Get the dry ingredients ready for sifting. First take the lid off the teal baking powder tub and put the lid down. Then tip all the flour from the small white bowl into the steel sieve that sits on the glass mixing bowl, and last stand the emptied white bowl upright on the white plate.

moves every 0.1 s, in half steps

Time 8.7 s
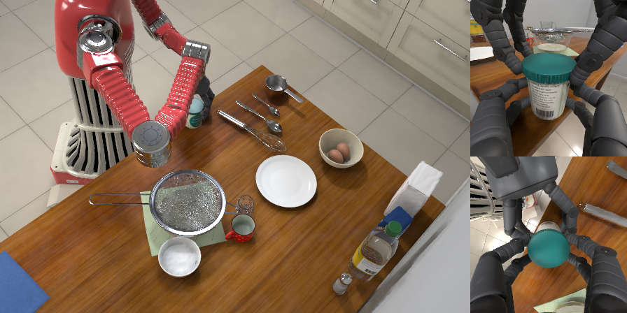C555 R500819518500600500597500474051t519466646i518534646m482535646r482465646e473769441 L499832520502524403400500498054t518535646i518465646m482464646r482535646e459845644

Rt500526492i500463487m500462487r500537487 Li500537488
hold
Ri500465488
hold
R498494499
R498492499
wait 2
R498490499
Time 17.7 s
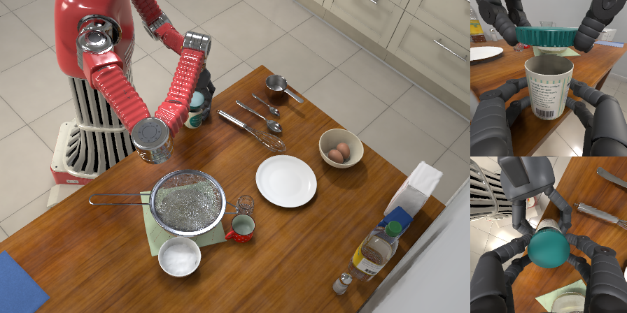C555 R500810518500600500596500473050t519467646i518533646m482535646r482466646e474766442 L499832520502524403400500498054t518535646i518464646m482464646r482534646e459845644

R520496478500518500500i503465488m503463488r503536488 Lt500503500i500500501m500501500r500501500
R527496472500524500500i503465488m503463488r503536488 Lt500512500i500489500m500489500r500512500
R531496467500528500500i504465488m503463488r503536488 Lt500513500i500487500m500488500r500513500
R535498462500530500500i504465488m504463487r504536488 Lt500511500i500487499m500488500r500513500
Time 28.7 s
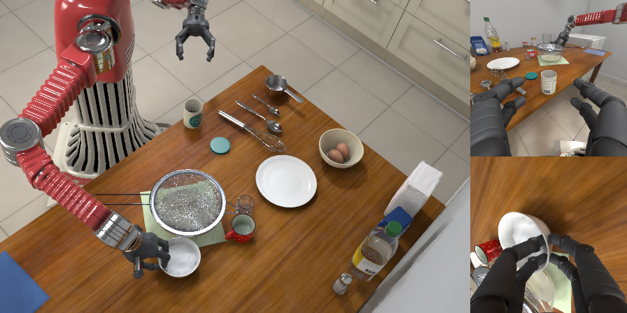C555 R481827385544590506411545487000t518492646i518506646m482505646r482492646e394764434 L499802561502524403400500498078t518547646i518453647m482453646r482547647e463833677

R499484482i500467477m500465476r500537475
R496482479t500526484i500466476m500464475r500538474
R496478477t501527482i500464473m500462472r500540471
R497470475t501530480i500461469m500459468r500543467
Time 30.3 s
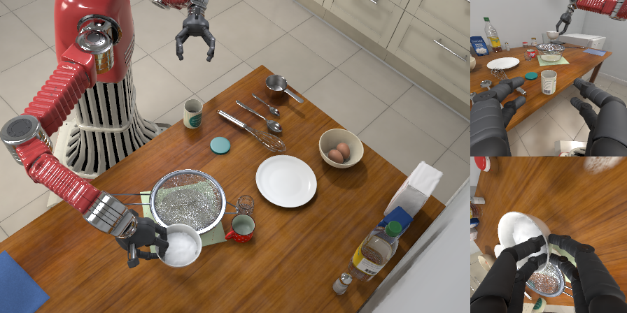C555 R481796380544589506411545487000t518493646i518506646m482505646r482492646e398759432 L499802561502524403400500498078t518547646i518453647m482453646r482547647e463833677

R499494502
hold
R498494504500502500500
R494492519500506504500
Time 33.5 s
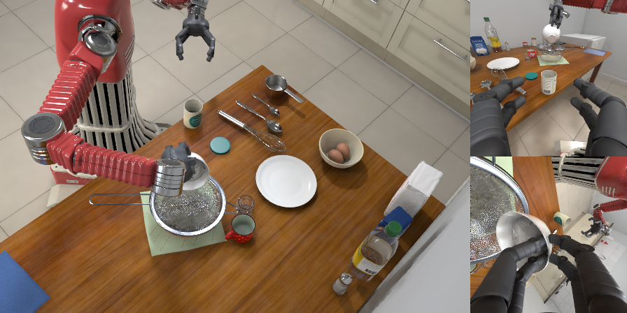C555 R494782440512567573465434567000t518493646i518506646m482504646r482492646e412752429 L499802561502524403400500498078t518547646i518453647m482453646r482547647e463834677

R505494476528518501500
R504496476529518499500
R504496476529520499500
R501498477527520498500
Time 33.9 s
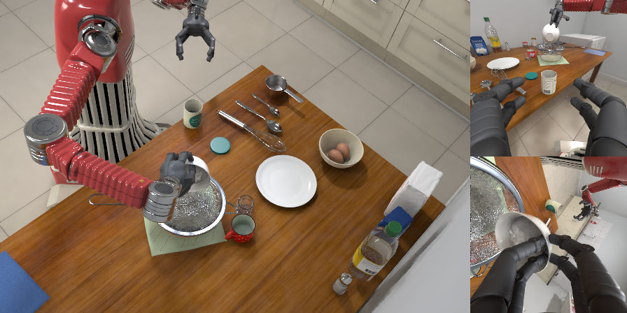C555 R495781435522551583474421556000t518493646i518506646m482504646r482492646e412753429 L499802561502524403400500498078t518547646i518453647m482453646r482547647e463834677

R499498476528518496500
R497498475528518494500e491512501
R497498475528518494500
R494498474526518494500i500459465m500459468r500545464
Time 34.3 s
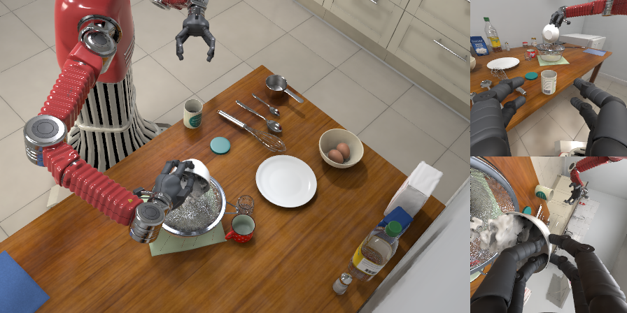C555 R496781430535533588478412542000t518493646i518506646m482504646r482492646e411754429 L499802561502524403400500498078t518547646i518453647m482453646r482547647e463834677

R491500475526518494500
R490502477527518492500
R490504477527518492500
R486504477528520490500
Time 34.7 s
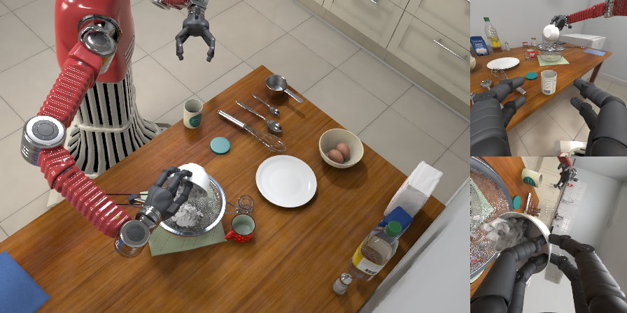C555 R495782426546516587477407529000t518493645i518506646m482505646r482492646e409755430 L499802561502524403400500498078t518547646i518453647m482453646r482547647e463834677

R485506479526520489500
R484508481524518488500
R483510482525518486500e481514505
R481510483525518486500e479518504
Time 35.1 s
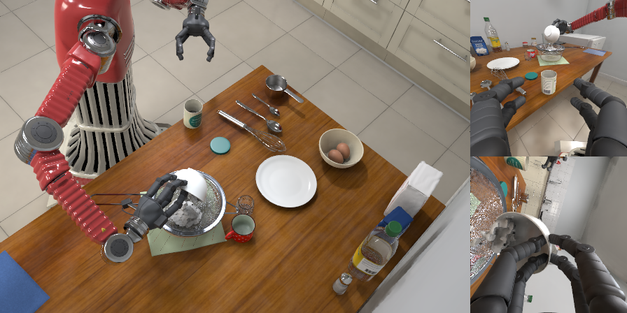C555 R492784420560493579472405513000t518493645i518506646m482505646r482492646e405757430 L499802561502524403400500498078t518547646i518453647m482453646r482547647e463834677

R480510485525518486500
R480512485523518486500
R481514488521518485500
R481512492519516484500
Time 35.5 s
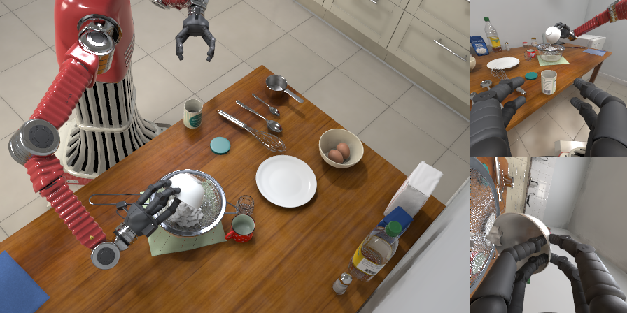C555 R488786417568473568463407501000t518493645i518506646m482505646r482492646e402760431 L499802561502524403400500498078t518547646i518453647m482453646r482547647e463833677

R483510495519514486500
R484508496515512489500
R488508497513510490500
R492502499507506494500
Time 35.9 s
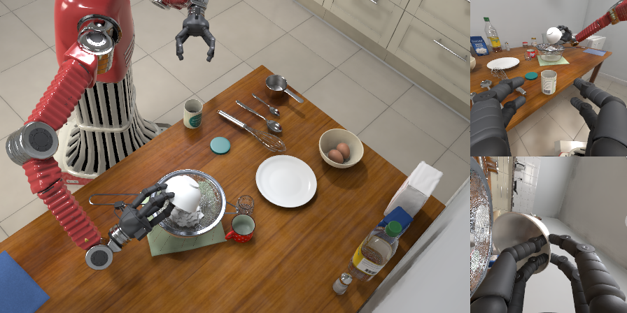C555 R485789416571460557455411494000t518493645i518506646m482505646r482492646e400762431 L499802561502524403400500498078t518547646i518453647m482453646r482547647e463833677

R498498499
hold
hold
hold
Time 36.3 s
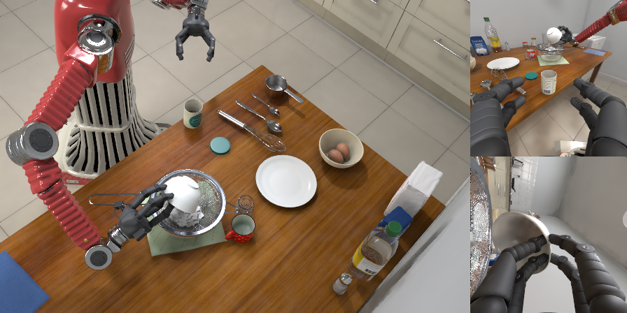C555 R485789415572459556454411494000t518493645i518506646m482505646r482493646e400762431 L499802561502524403400500498078t518547646i518453647m482453646r482547647e463833677

hold
hold
hold
hold
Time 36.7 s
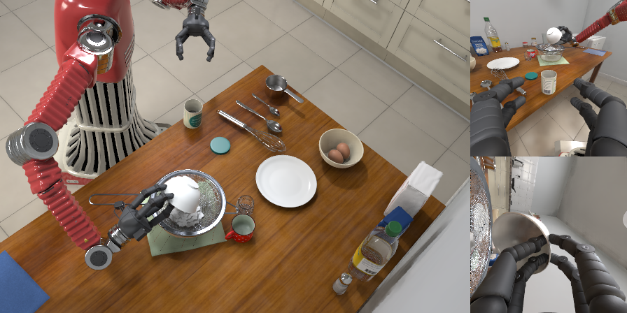C555 R485789415572459557454411494000t518493645i518506646m482505646r482493646e400762431 L499802561502524403400500498078t518547646i518453647m482453646r482547647e463833677

hold
hold
hold
hold
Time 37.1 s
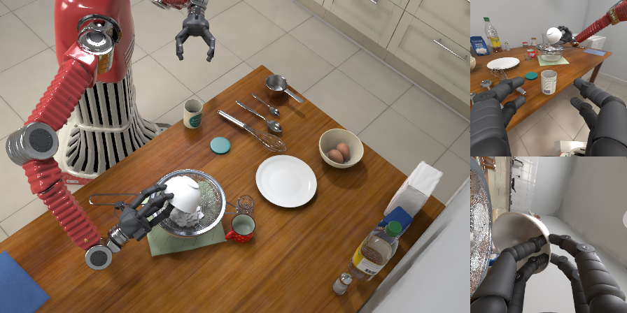C555 R485789415572459557454411494000t518493645i518506646m482505646r482493646e400762431 L499802561502524403400500498078t518547646i518453647m482453646r482547647e463833677

hold
hold
hold
hold
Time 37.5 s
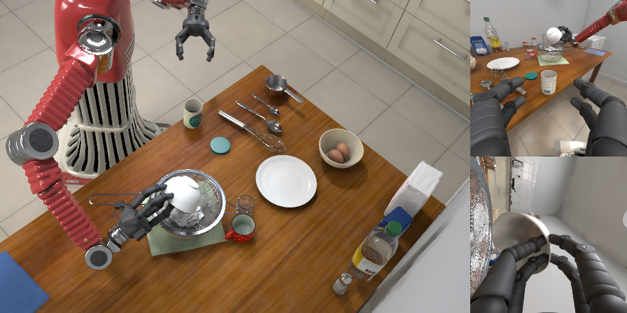C555 R485789415572459557454411494000t518493645i518506646m482505646r482493646e400762431 L499802561502524403400500498078t518547646i518453647m482453646r482547647e463833677

hold
R503488503495498502500
R507480505488494508500t500530480i500458464
R508474506481490514500
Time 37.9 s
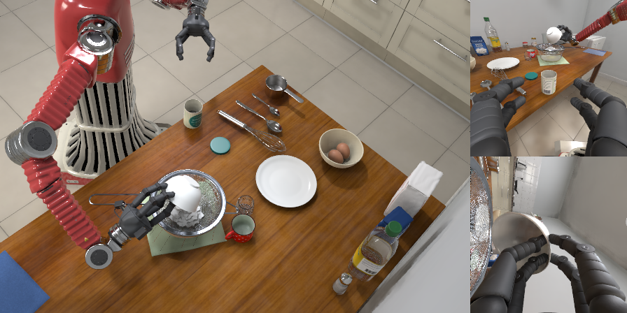C555 R485787416572464560457410497000t518493645i518506646m482505646r482493646e400761432 L499802561502524403400500498078t518547646i518453647m482453646r482547647e463833677

R511470505481488516500
R514466508477486519500
R515466511473486519500
R515464511471484518500
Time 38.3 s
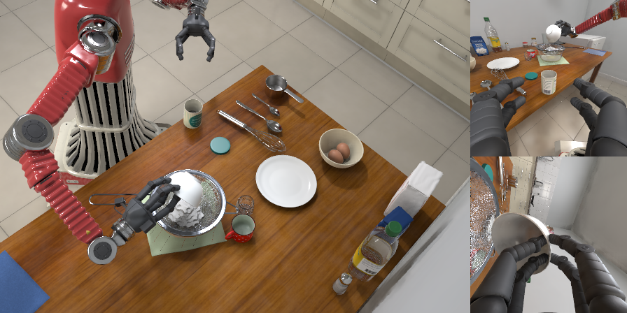C555 R488782418569484571469405509000t518493645i518506646m482505646r482493646e399756432 L499802561502524403400500498078t518547646i518453647m482453646r482547647e463833677

R515466511471484518500
R516472513469484518500
R515478515470486516500
R527484520468486515500
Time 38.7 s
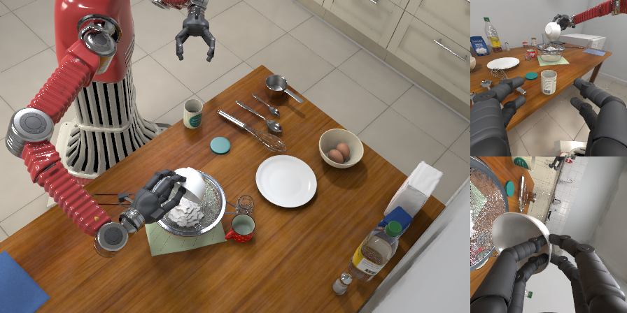C555 R492778421561510579480406527000t518493645i518506646m482505646r482493646e401751432 L499802561502524403400500498078t518547646i518453647m482453646r482547647e463833677

R539488527468484515500
R550492536468484515500e534502490
R557494541469484513500e538502492
R559494541467486512500e543506490
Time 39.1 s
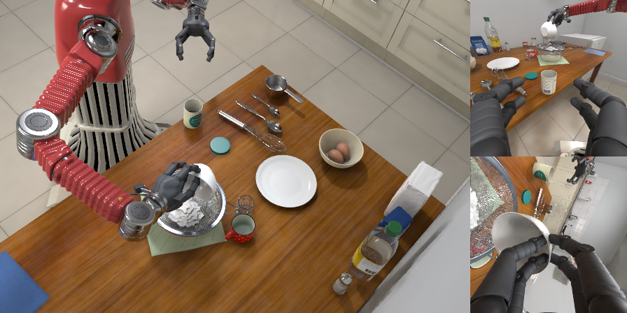C555 R500778426550532580485412545000t518493645i518506646m482505646r482493646e408750430 L499802561502524403400500498078t518547646i518453647m482453646r482547647e463834677

R557494541465486512500e548508489
R557496541466484510500
R556498542466484510500
R556500542467484508500
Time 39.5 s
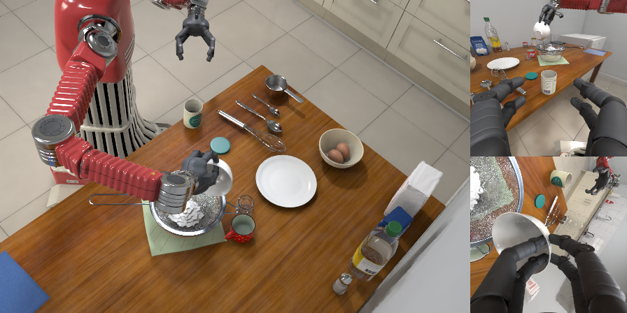C555 R512778435537556574486424564000t518493645i518506646m482505646r482493646e419753428 L499802561502524403400500498078t518547646i518453647m482453646r482547647e463833677

R554500542467486506500
R552500541465486505500i500458463
R552502541464486505500
R551502540464484505500t501529480
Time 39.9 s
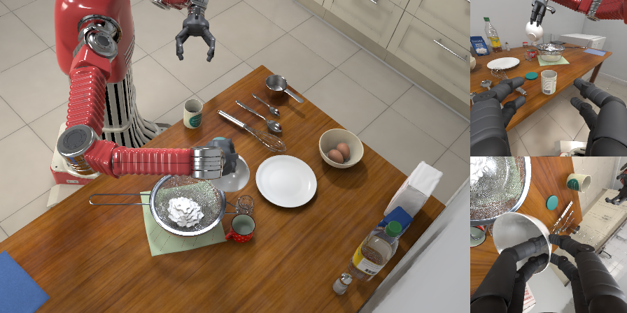C555 R525780444525577559481444581000t518493645i518506646m482505646r482493646e434761428 L499802561502524403400500498078t518547646i518453647m482453646r482547647e463833677

R552504541464484503500
R551508540464486503500
R549512539463484500500
R547520539463484500500
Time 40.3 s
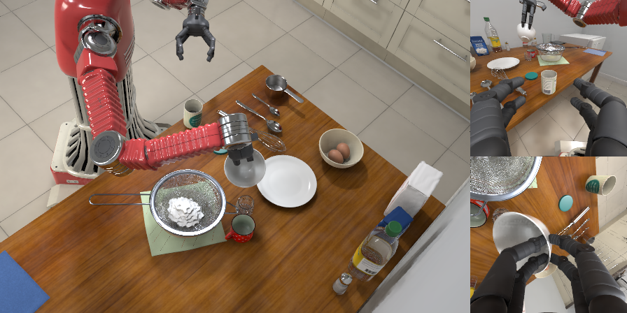C555 R534783451518589542474463589000t518493645i518506646m482505646r482493646e452767432 L499802561502524403400500498078t518547646i518453647m482453646r482547647e463833677

R548528537464484498500
R548532537464486498500
R546536536462484497500
R545536533463484496500
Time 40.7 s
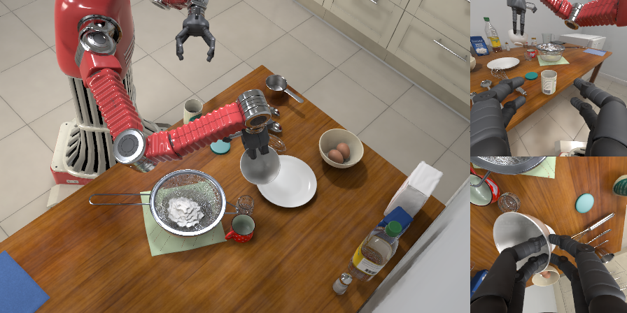C555 R546791458514598516462490592000t518493645i518506646m482505646r482493646e465770437 L499802561502524403400500498078t518547646i518453647m482453646r482547647e463833677

R545536533464484494500
R545536532464484492500
R545536532464484492500
R544536529464486492500
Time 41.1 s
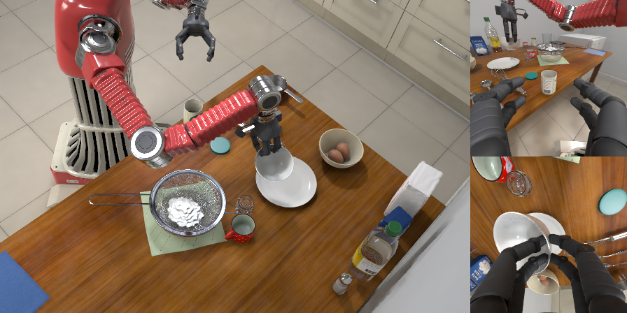C555 R556800464518598492451516586000t518493645i518506646m482505646r482493646e474773443 L499802561502524403400500498078t518547646i518453647m482453646r482547647e463833677

R543534526467486491500
R538532522469486492500
R535530521471488490500
R530524517478490491500
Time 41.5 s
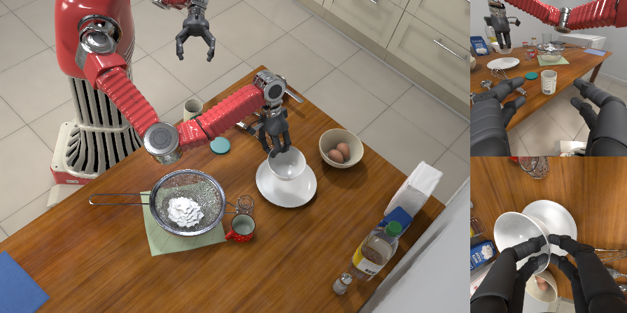C555 R565808469525593472445537575000t518493645i518506646m482505646r482493646e481776448 L499802561502524403400500498078t518547646i518453647m482453646r482547647e463833677

R523518514481492492500
R514508508489494495500
R503500503
Rt501529481m499459468r499544464
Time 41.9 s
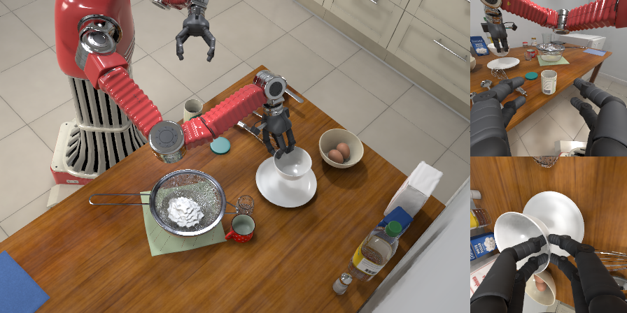C555 R569811470529589466443545569000t518493645i518506646m482505646r482493646e483778450 L499802561502524403400500498078t518547646i518453647m482453646r482547647e463833677

hold
R500496500
R500508500502500501500
R500524500503500503500
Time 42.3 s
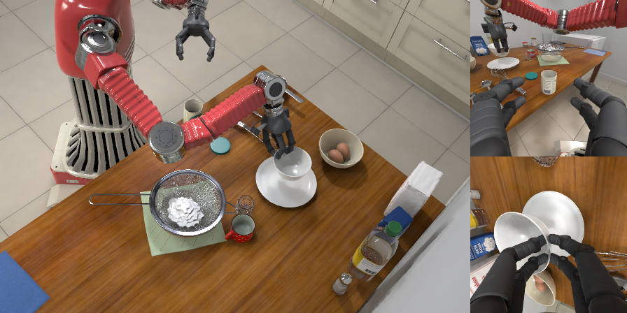C555 R569812470528590466443544569000t518493645i518506646m482505646r482493646e483778450 L499802561502524403400500498078t518547646i518453647m482453646r482547647e463833677

R501536498505500504500
R503540499505500504500
R502536501505500504500
R500532500505500504500
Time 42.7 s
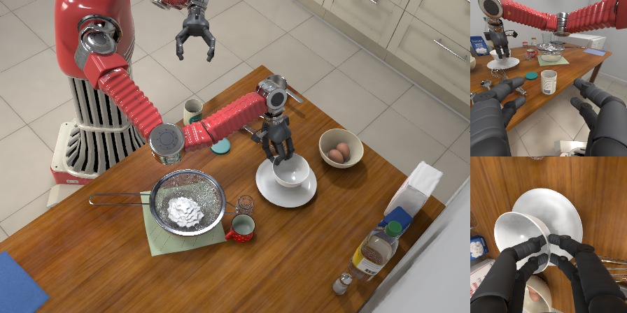C555 R569820470526592469442540571000t518493645i518506646m482505646r482493646e483781451 L499802561502524403400500498078t518547646i518453647m482453646r482547647e463833677

R498524499
R498514499
R497508501
R498506499t501523487i499465474m499467478r499536475
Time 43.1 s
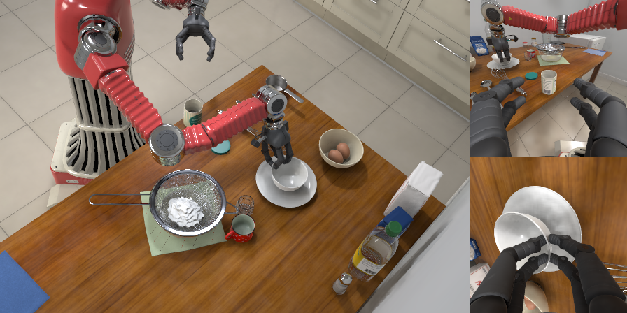C555 R569825470524593471441538572000t518493645i518506646m482505646r482493646e482783451 L499802561502524403400500498078t518547646i518453647m482453646r482547647e463833677

R500502500t500508496i500486493m500488494r500514493
Rt500499500i500500501m500500501r500500501
Ri500501500m500501500r500499500
hold
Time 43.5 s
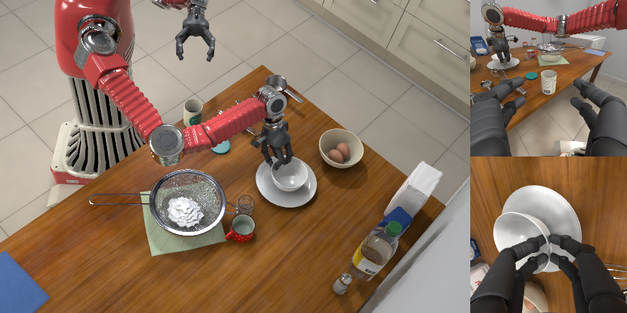C555 R569826470524592471441538571001t518491646i518508647m482507647r482490647e483783451 L499802561502524403400500498078t518547646i518453647m482453646r482547647e463833677

R498500499t500500499i500500499m500500499r500500499
Rt500498499i500502499m500502499r500498499
Rt500492500i500507499m500509499r500493499
Rt501487501i500513500m500515500r500489500
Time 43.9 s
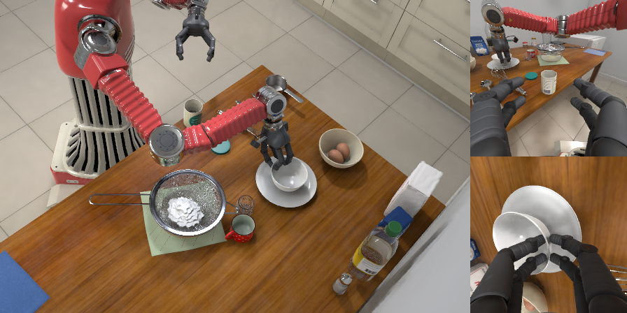C555 R569826470524592471441538571004t518490645i518509646m482508646r482489647e482783451 L499802561502524403400500498078t518547646i518453647m482453646r482547647e463834677

Rt501485501i500514501m500515500r500485499
Rt500491501r500491500
Rt500497500m500505500
Rt500501500
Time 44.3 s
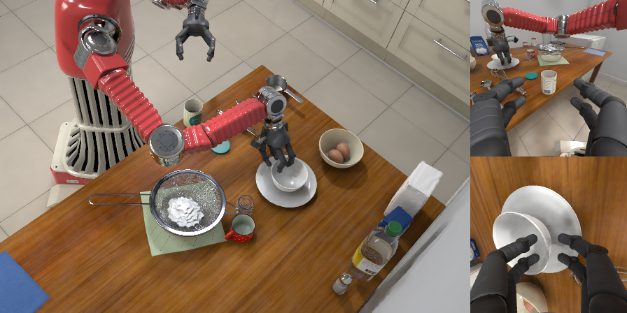C555 R569826470524593471441538571032t518475646i518523646m482523646r482476646e482783451 L499802561502524403400500498078t518547646i518453647m482453646r482547647e463833677

hold
hold
R497482503r500501500e503488499
R496466505
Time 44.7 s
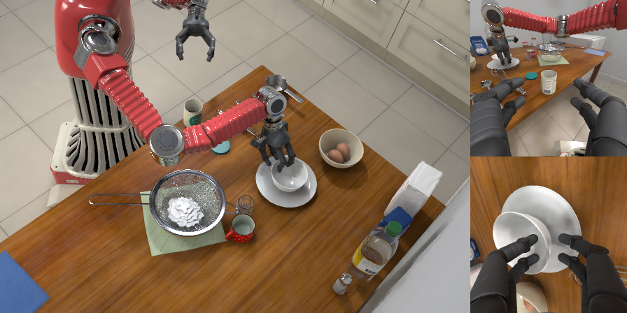C555 R569825470524593471441538571032t519476646i518524646m482524646r482476646e483782451 L499802561502524403400500498078t518547646i518453647m482453646r482547647e463833677

R493454506
R491452507
R488446508
R478438511t500498500i500502500m500503500r500497500
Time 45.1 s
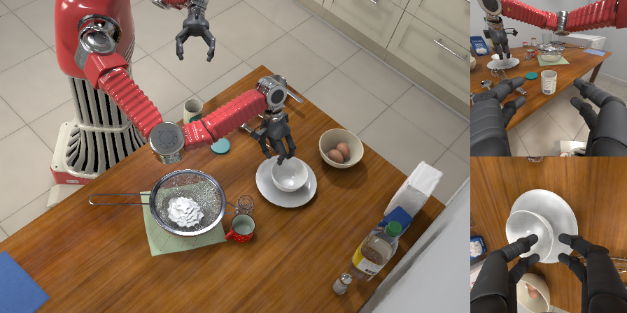C555 R568818471524592471441538571032t519476646i518524646m482524646r482476646e483779450 L499802561502524403400500498078t518547646i518453647m482453646r482547647e463833677

R457436515t500494500i500506500m500506500r500494500
R434436518t500491500i500509500m500509500r500491500e476468473
R421442519t500489500i500511500m500511500r500489500e468458467
R418446520t500489500i500512500m500512500r500488500e462450465
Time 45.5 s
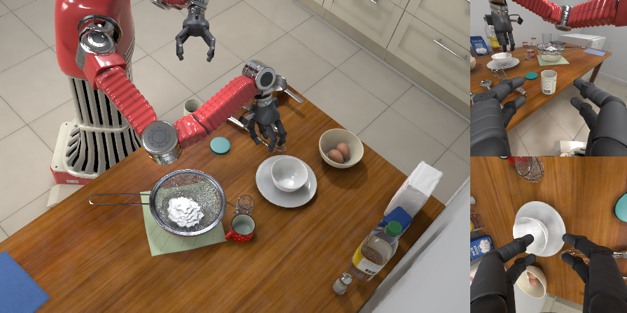C555 R556804475525592470441539571048t519468646i518532647m482532646r482468646e479772445 L499802561502524403400500498078t518547646i518453647m482453646r482547647e463834677

R425454519t500489500i500512500m500512500r500488500e465450470
R431460515t500489500i500512500m500512500r500488500e469460476
R440466514t500492500i500509500m500509500r500491500e475466483
R452472511501500503500t500495500e481474488
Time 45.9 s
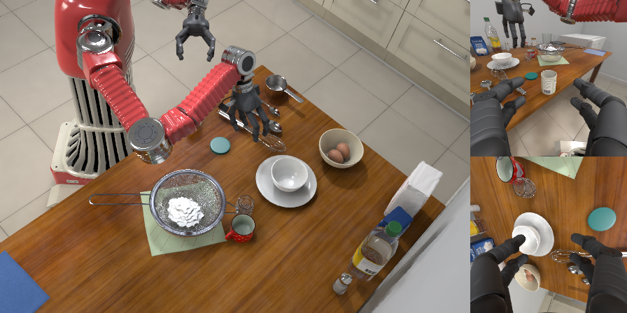C555 R543796479525592470441539571072t519456647i518544647m482544646r482456646e472764440 L499802561502524403400500498078t518547646i518453647m482453646r482547647e463833677

R474482506e490482494
R490492503e498494499
hold
hold
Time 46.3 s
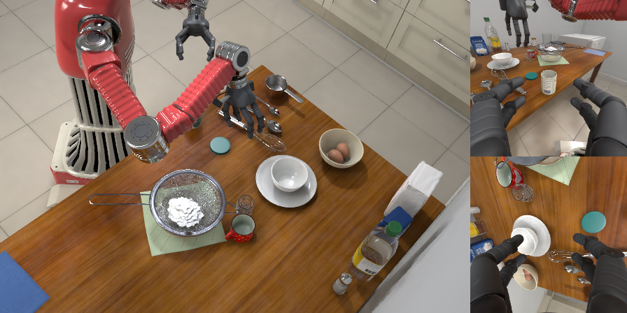C555 R538794480524593471441538571078t519453647i518547647m482547646r482453646e471762439 L499802561502524403400500498078t518547646i518453647m482453646r482547647e463833677

hold
hold
hold
hold
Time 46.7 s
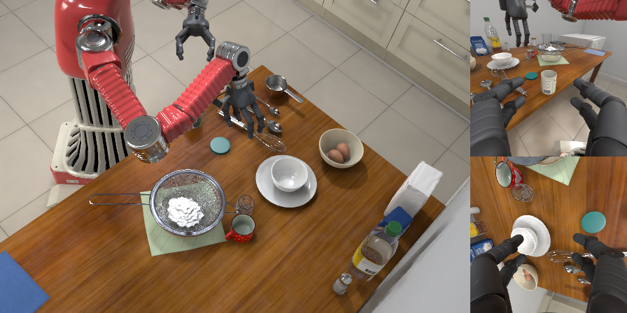C555 R539794480524593471441538571078t519453647i518547647m482547646r482453646e471762440 L499802561502524403400500498078t518547646i518453647m482453646r482547647e463833677

hold
hold
hold
hold
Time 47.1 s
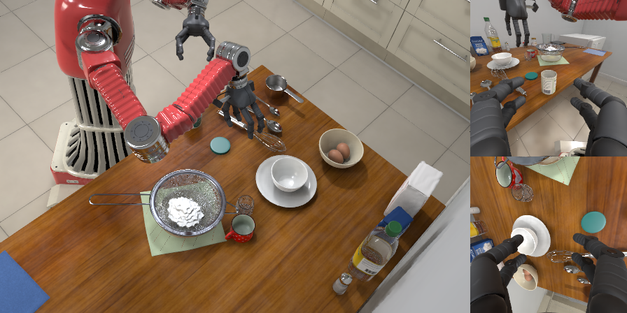C555 R539794480524593471441538571078t519453647i518547647m482547646r482453646e471762440 L499802561502524403400500498078t518547646i518453647m482453646r482547647e463833677

hold
hold
hold
hold
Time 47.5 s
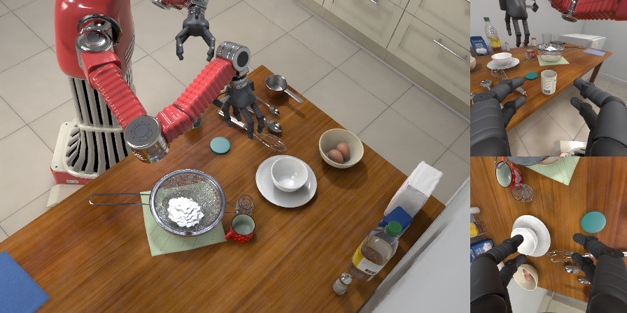C555 R539794480524593471441538571078t519453647i518547647m482547646r482453646e471762440 L499802561502524403400500498078t518547646i518453647m482453646r482547647e463833677

done
